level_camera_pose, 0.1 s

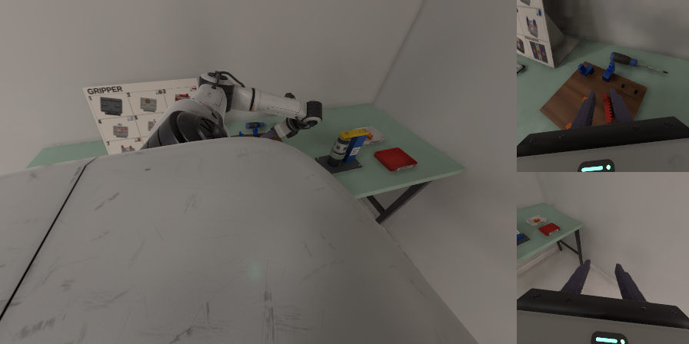R 578 211 -119, 57 59 57, 71 0 -70, 60. L 38 459 639, -52 69 50, 69 0 72, 35. Base. Head 75 48. Camera 530, 0 74 67, 100 0 0
R644553220557559557571500430060 L509615410448569550569500572035 B500500500 E500500

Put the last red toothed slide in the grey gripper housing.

L509616410448570549569500573035
